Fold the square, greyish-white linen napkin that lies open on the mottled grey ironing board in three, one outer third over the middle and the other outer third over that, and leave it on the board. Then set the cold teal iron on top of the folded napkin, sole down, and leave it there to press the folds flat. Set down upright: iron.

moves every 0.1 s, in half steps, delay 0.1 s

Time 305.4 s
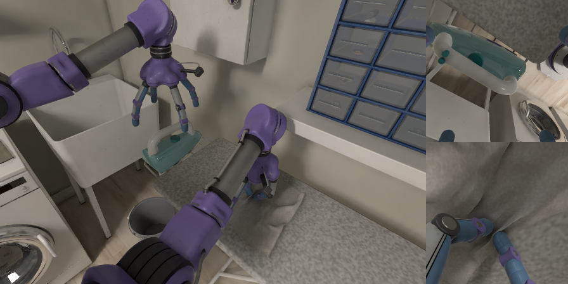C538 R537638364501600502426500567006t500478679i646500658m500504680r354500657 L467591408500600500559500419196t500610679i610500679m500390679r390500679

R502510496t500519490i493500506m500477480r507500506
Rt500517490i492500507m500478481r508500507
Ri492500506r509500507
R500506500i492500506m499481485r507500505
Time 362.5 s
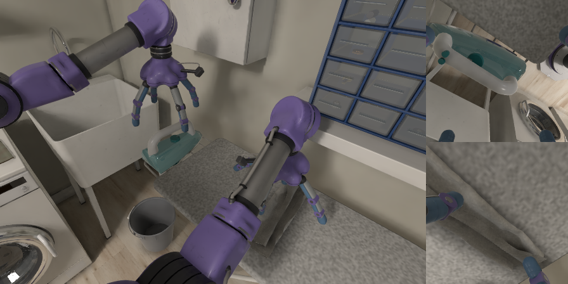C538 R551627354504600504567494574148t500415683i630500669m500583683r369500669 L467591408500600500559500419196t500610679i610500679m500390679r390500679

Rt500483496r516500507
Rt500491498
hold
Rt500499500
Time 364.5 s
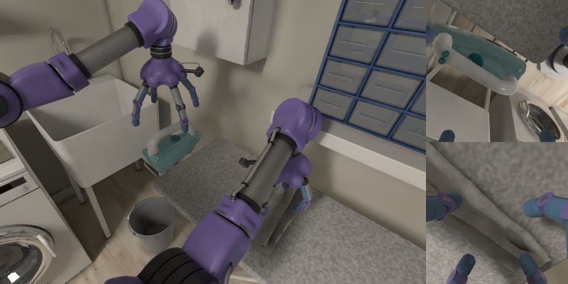C538 R554629353504600502567496574102t500433679i554500679m500555679r445500679 L467591408500600500559500419196t500610679i610500679m500390679r390500679

Rt500512500i488500500m500488500r512500500
R501502499t500513500i488500500m500487500r512500500
Rt500513500i488500500m500487500r513500500
R503502500t500513500i488500500m500487500r513500500
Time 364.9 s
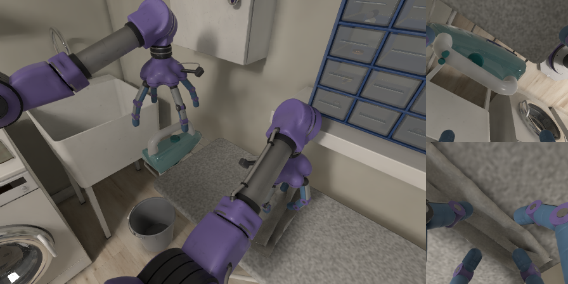C538 R554629353505600501567496574075t500448679i541500679m500542679r458500679 L467591408500600500559500419196t500610679i610500679m500390679r390500679

Rt500513500i488500500m500487500r513500500
R501502499499500501500t500513500i487500500m500487500r513500500
R500502500t500513499i487500499m500486499r513500499
Rt500513499i488500499m500493499r509500499
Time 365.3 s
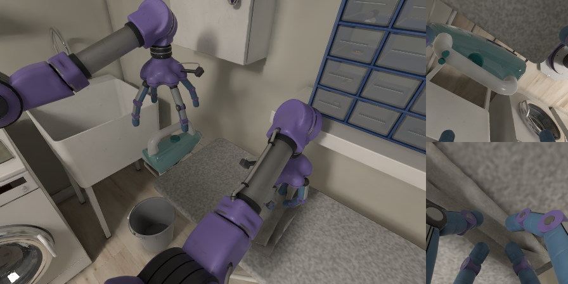C538 R554630353505600501567496574042t500465679i527500679m500527680r473500680 L467591408500600500559500419196t500610679i610500679m500390679r390500679

R501500501t500513499i494500499m500493499r507500499
R501502499499500499500t500512500i496500500r505500500
R501502499t500503498i491500496m500490496r509500496
Rt500503500i499500500m500498500r502500500
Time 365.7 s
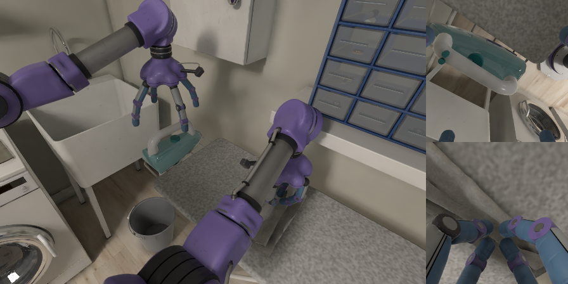C538 R554630353505600500567497574014t500483679i516500679m500516679r484500679 L467591408500600500559500419196t500610679i610500679m500390679r390500679

R503508500t500505498i493500496m500492496r508500496
R501520501497500500500t500513494i485500491m500484491r516500491
R500528500494500500500t500500499i499500500m500499500r501500500
R499528501t500499500i500501500m500499500r500501500
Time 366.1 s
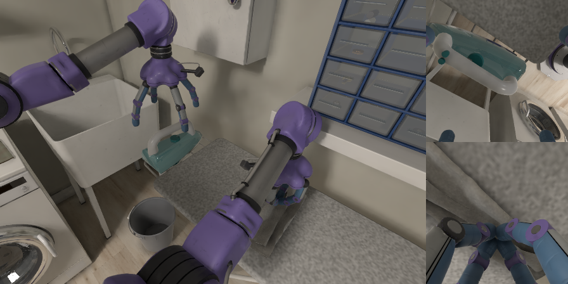C538 R555632353505600499567497574004t500487677i511499676m500511676r490499676 L467591408500600500559500419196t500610679i610500679m500390679r390500679

R499524501497500500500t500498501i503501501m500502501r498501501
R500518500t500502499i497501498m500496497r503501498
R500512500499500499500t500506497i491501495m500490494r509501495
R500510500t500507496i489501494m500489493r511500493
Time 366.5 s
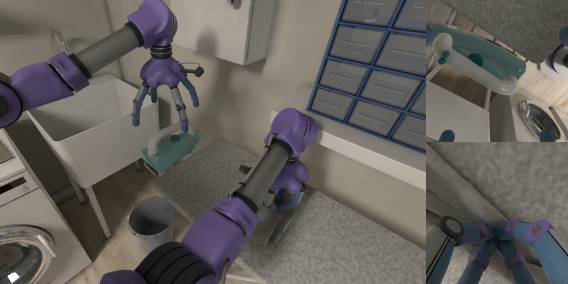C538 R555637353505600496567499574006t500486677i512499676m500512677r489500677 L467591408500600500559500419196t500610679i610500679m500390679r390500679

R500508500499500499500t500506497i491501495m500490494r510500494
Rt500504498i493501496m500491495r508501495
R500500500r508501496
hold
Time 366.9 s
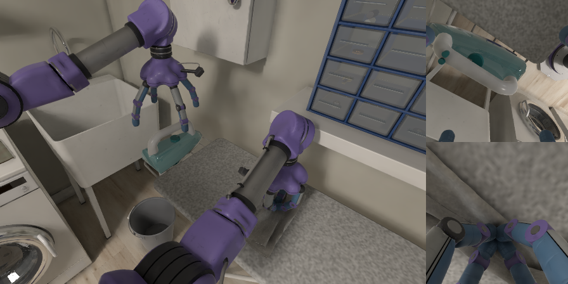C538 R555638353506600496567500574004t500487676i510499676m500511676r490499676 L467591408500600500559500419196t500610679i610500679m500390679r390500679

hold
Rm500492496r507501496
R500502500i494501497m500493496
R500504500r506501496
R500506500t500503498i495501497
Rt500503499m500493497r506501497
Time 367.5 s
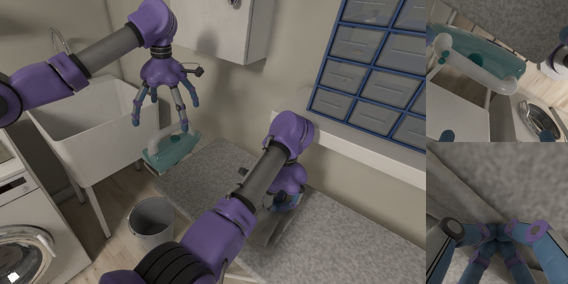C538 R555639353506600496567499574004t500487676i511499676m500511677r490499676 L467591408500600500559500419196t500610679i610500679m500390679r390500679

R500502500m500494497
Rm500493496
Rm500494497
Rt500502499i496501498m500495497r505501497
Ri497501499m500496498r504501498
Rt500501500i498501500m500497499r502500499
R500504500
Rt500501500i499501500m500497499
Ri500501500m500498499r501501499
R500504500t500499500m500499499r501501500
Ri501501501m500499500r500500501
Rt500499501m500499500
Ri502501501m500500501
Rr500501500
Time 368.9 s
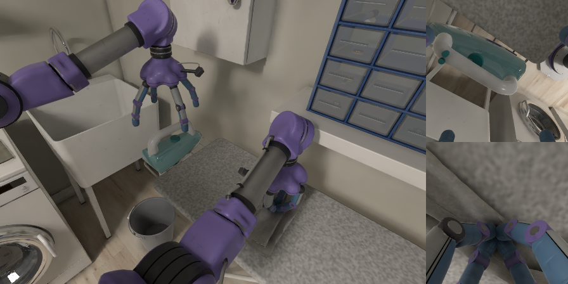C538 R555639353506600496567499574006t500486678i511499677m500512678r488499678 L467591408500600500559500419196t500610679i610500679m500390679r390500679

hold
R506504495t500498500i503501501m500502500r498501500
R513504488t500494501i508501502m500507501r493500501
R512504486t500490501i512501502m500512501r489500501
Rt500491501i511501501m500512501r489500500
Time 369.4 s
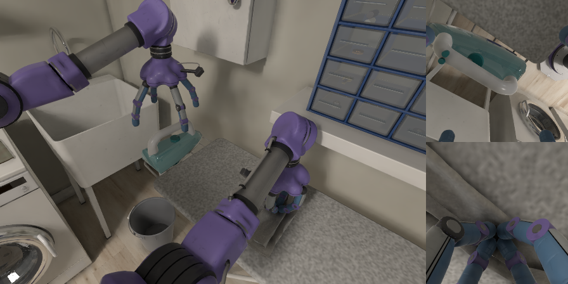C538 R557639351506600496567499574016t500481678i517500678m500517678r482500679 L467591408500600500559500419196t500610679i610500679m500390679r390500679

Rt500492501i510500501r493500500
R500504500t500494501i509500502m500506500
Ri509500503m500505501
hold
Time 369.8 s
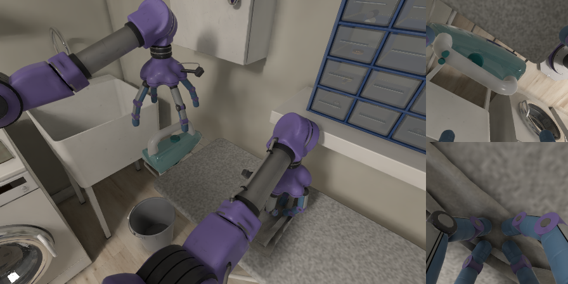C538 R557639351506600496567499574028t500476678i522500677m500524678r476500679 L467591408500600500559500419196t500610679i610500679m500390679r390500679

Ri506501502r501500499
Rt500502499i499501499m500496498r506500497
Rt500506498i493500498m500491496r510500496
R503502497t500505498i494500498
R513502488501500501500t500496500i503500500m500502500r496500500
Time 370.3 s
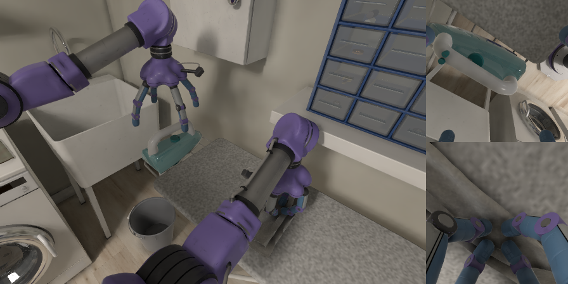C538 R557639351506600496567499574021t500479677i519500676m500520676r483500676 L467591408500600500559500419196t500610679i610500679m500390679r390500679

R519500482503500503500t500485502i516500503m500516503r482500503
R513500488t500482503i521500504m500521504r477500504
Rt500484502i519500503
Rt500489501i516500502r489500501
